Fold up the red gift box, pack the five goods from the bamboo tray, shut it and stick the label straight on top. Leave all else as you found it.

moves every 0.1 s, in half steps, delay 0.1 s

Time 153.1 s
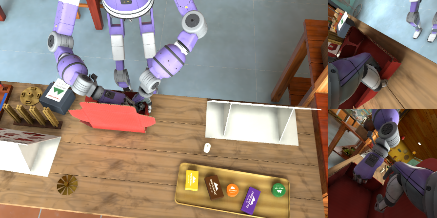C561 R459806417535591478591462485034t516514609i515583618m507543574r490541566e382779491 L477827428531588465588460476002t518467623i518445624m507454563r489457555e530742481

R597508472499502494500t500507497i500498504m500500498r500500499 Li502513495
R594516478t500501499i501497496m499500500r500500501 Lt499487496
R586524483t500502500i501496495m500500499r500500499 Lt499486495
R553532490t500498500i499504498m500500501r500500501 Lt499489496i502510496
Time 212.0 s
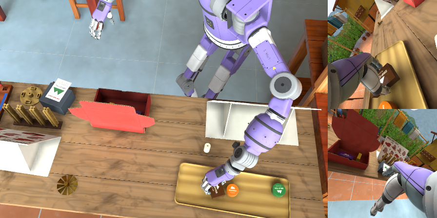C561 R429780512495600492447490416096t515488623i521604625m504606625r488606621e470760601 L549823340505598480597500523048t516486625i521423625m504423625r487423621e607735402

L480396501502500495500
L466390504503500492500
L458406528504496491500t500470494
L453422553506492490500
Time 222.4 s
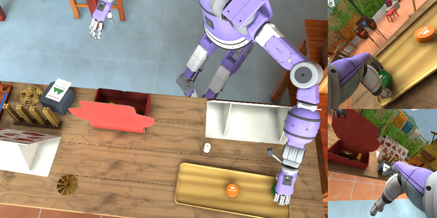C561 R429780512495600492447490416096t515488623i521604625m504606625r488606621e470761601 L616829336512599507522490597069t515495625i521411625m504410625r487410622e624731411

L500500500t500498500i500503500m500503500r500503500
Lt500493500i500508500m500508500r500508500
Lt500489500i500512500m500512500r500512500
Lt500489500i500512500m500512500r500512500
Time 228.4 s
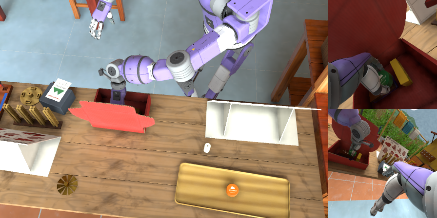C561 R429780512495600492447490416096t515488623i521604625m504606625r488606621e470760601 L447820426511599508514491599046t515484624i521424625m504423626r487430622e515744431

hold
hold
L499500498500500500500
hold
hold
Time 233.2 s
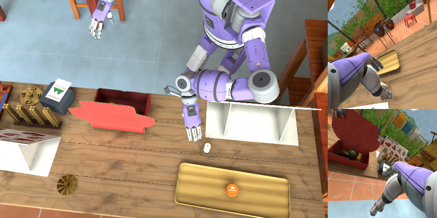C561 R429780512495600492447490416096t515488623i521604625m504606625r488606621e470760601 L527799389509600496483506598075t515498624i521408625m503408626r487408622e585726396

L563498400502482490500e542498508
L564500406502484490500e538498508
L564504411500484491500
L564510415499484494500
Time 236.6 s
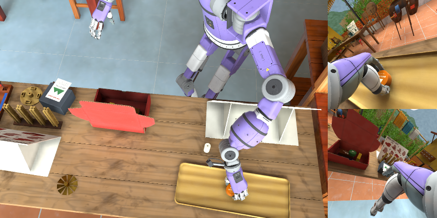C561 R429780512495600492447490416096t515488623i521604625m504606625r488606621e470761601 L568831336500600500455500589045t515484625i521424626m504424626r487426622e599736399

Lt502475494i499513497m500506498
Lt502472492i499516496m500508497
Lt502471492i499519496m500512497r500501500
Lt502473493r500503500
hold
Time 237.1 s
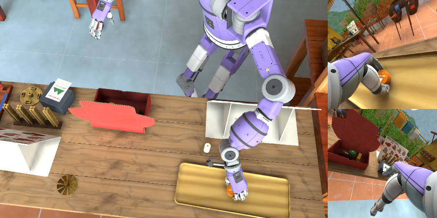C561 R429780512495600492447490416096t515488623i521604625m504606625r488606621e470761601 L568831336500600500455500589042t516481624i521425625m503424625r487429622e599736399

L500492500
L503458501
L502422504
L489406514501502497500
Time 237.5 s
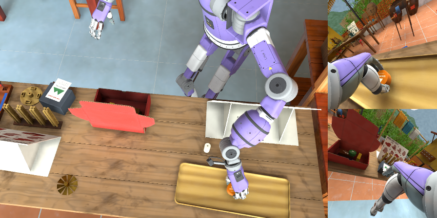C561 R429780512495600492447490416096t515488623i521604625m504606625r488606621e470761601 L568824336500600500455500589042t516481624i521425626m503424626r487431622e601735400

L472410528502502490500
L448422547503504480500t501472492
L425430568505508475500
L416450586504510478500e451482483
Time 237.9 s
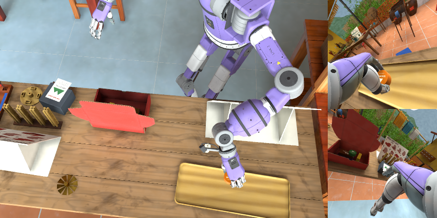C561 R429780512495600492447490416096t515488623i521604625m504606625r488606621e470761601 L560806345509600501457503590042t515481624i521425626m503424626r487431622e607730401

L416466599503512485500e449484484
L422478601502516495500e462488488
L435492592499518503500
L436496594499518507500
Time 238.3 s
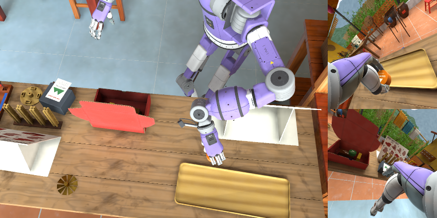C561 R429780512495600492447490416096t515488623i521604625m504606625r488606621e470760601 L544799365517598500467506594042t515481624i521425626m503424626r487431622e598727399

L430502601500518509500
L431506603500518509500
L431506605498518510500e435502491
L431502603498518510500e427502493
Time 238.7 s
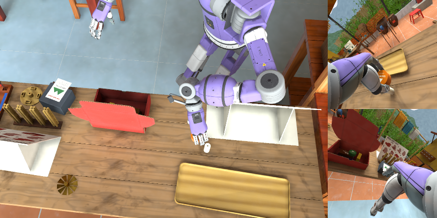C561 R429780512495600492447490416096t515488623i521604625m504606625r488606621e470761601 L529799387510599496480506598042t515481624i521425626m503424626r487431622e590728397

L433500597500518509500e419504496
L431502594500518509500e415510501
L431502589498522510500e412510507
L432504578499534507500
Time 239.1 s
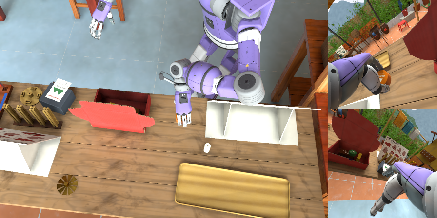C561 R429780512495600492447490416096t515488623i521604625m504606625r488606621e470760601 L514799408502600494494507600042t515481624i521425626m503424626r487431622e572729396

L430506570499548503500
L433504562499558503500
L435506553497564504500t500472493m501512497e467494510
L435508545497564504500e475490508
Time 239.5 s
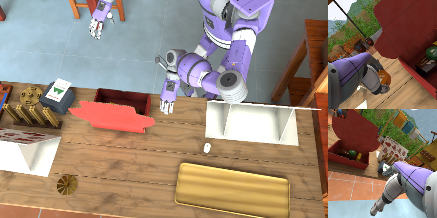C561 R429780512495600492447490416096t515488623i521604625m504606625r488606621e470760601 L499800423497600492531508595042t515481624i521425626m503424626r487431622e557731399

L435506540496564502500e482488505
L435506536498564501500e488488504
L438506532499560503500e492486502
L460504518499538503500e495496503
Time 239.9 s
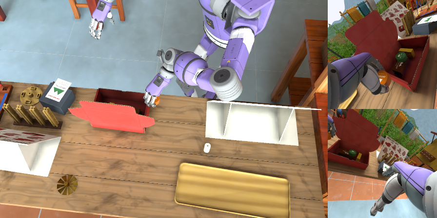C561 R429780512495600492447490416096t515488623i521604625m504606625r488606621e470760601 L484802432492599493571511569042t513482624i521426626m504424626r487431622e552728400

Lt503471493e502500499
hold
hold
hold
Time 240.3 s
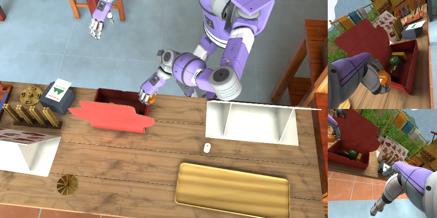C561 R429780512495600492447490416096t515488623i521604625m504606625r488606621e470761601 L481802433491599493578511561042t513482624i521426626m504424626r487431622e551727400

L500500500
Lt504472493i499517496 B500499501
B501497503
B501494507
B502490512
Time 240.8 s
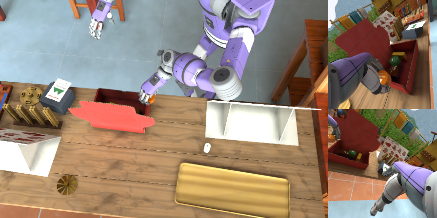C561 R429780511495600492447490416096t515488623i521604625m504606625r488606621e469760601 L481802433491599493578512562042t514482625i521426626m504425626r487431622e552727401

B503486516
B503483519
B504480522
B505477526
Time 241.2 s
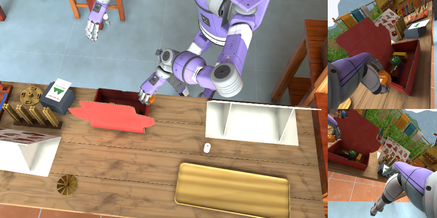C561 R425780509495600492451490413096t515488623i521604625m504606625r488606621e461760601 L481802434491599493574511566042t515482625i521426626m504425626r487431622e553727404

B505475529
B506473531
B507470534
B507468536
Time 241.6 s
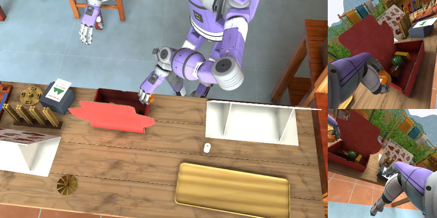C561 R417780504496600491460490409096t515488623i521604625m504606625r488606621e446760599 L480802434492599492568512572042t515482625i521426626m504425626r487431622e554727411

B507467539
B508466540
B508464541
B508462543
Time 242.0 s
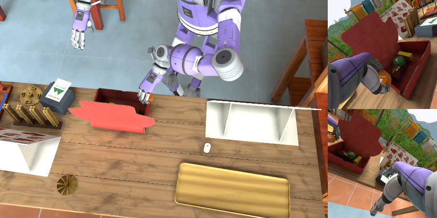C561 R408780497497600491471490405096t515488623i521604625m504606625r488606621e426760594 L479802435493599491559512580042t515482625i521426626m504425626r487431622e555727420

B509461545
B509462544
B509461544
B508462544
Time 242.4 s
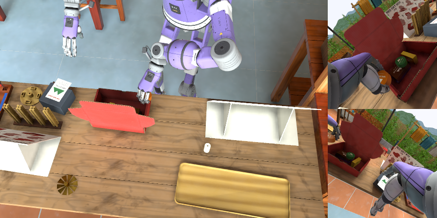C561 R399780487498600491484490402096t515488623i521604625m504606625r488606621e404760586 L477802435494599490548512587042t515482625i521426626m504425626r487431622e555727431

B508463543
B508464542
B508465541
B508466539
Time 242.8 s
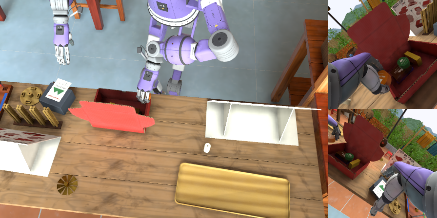C561 R392780477500600490497490401096t515488623i521604625m504606625r488606621e383760576 L476802436495599489536512593042t515482625i521426626m504425626r487431622e554727442

B507468536
B506470534
B506472532
B506474529
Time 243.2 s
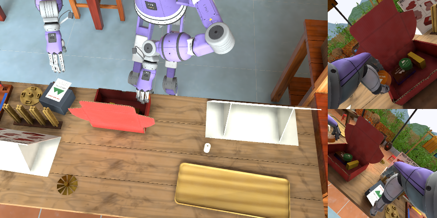C561 R386780467501600490508490401096t515488623i521604625m504606625r488606621e366760564 L475802436496599489525512596042t515482625i521426626m504425626r487431622e551727451

B505477526
B504481523
B503484520
B503486516
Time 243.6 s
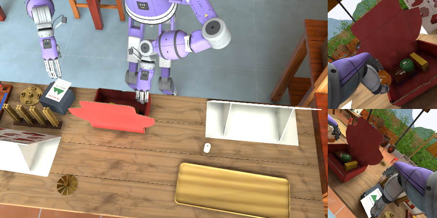C561 R383780460502600490516490402096t515488623i521604625m504606625r488606621e355760555 L474802435497599489518512598042t515482625i521426626m504425626r487431622e549727457

B502489512
B501492508
B501496504
hold
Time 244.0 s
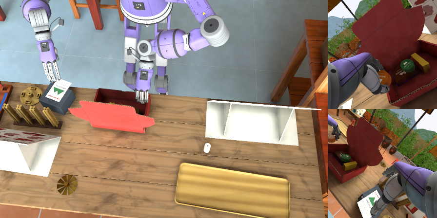C561 R382780457502600490519490402096t515488623i521604625m504606625r488606621e350760550 L473802435498599489514511598042t515482625i521426626m504425626r487431622e547727460

hold
hold
hold
E497500
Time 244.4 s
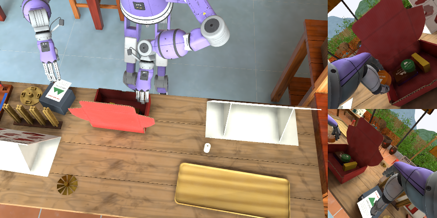C561 R382780457502600490519490402096t515488623i521604625m504606625r488606621e350760550 L474802435498599489514511598042t515482625i521426626m504425626r487431622e547727460

E481502
E453506
E426509
E414511
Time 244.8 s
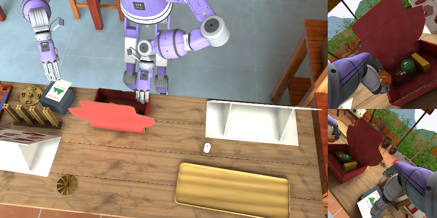C561 R382780457502600490519490402096t515488623i521604625m504606625r488606621e350760550 L474802435498599489514511598042t515482625i521426626m504425626r487431622e547727460

E425509
E453506
hold
hold
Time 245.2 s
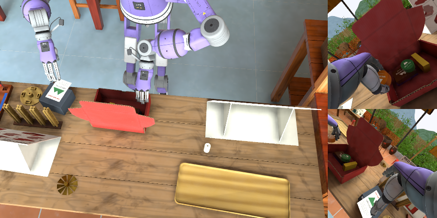C561 R382780457502600490519490402096t515488623i521604625m504606625r488606621e350760550 L474802435498599489514511598042t515482625i521426626m504425626r487431622e547727460

hold
hold
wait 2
R518494453492478487500t500503501i500496501m500496500r500495500e503508463 L491506491
R535490404484456474500t500509502i500491501m500490500r500490500e515526417 L481510480
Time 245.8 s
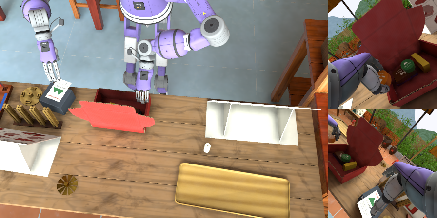C561 R382780457502600490519490402096t515488623i521604625m504606625r488606621e350760550 L474802435498599489514511598042t515482625i521426626m504425626r487431622e547727460

R540492381481448468500t500511501i500490500m500488500r500487500e533542390 L476512473
R542494381479448469500t500512501m500488500r500487500e552544378 L476512473
R540494381480446471500t500510500i500498498m500488500r500487500e562532366 L477510477
R533498390483450476500t500510500i500494499m500488500r500487500e566508364 L479510481
